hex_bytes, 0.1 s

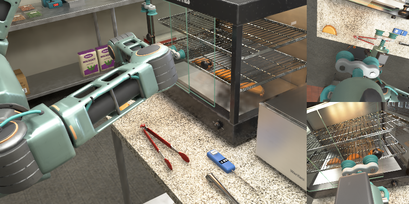R 44 451 1085, 86 1 51, 51 1 -86, 40. L -43 323 1134, 0 100 0, 49 0 -87, 40. Camera 1652, -4 51 86, 100 9 0

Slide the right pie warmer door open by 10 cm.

81080A7F0800800800000800801800800800800000
